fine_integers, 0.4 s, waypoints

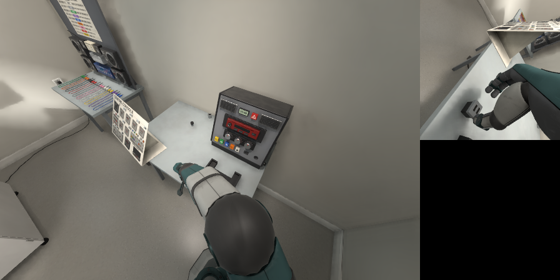R -48 606 75, 26 8 -96, -52 85 -7, 47, tips 15 16 125, 21 77 126, 4 78 125. Base. Head 70 51. Camera -35 245 786, 21 59 -78, 94 -33 0
-4759,60650,7480,-7925,27496,119,4681,1526,1577,12457,2128,7738,12552,437,7778,12518,0,0,0,12294,8908

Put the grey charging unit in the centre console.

-3724,60814,3413,-7773,27517,126,4654,1531,1591,12458,2130,7731,12554,414,7845,12487,-1,0,1,12287,8908
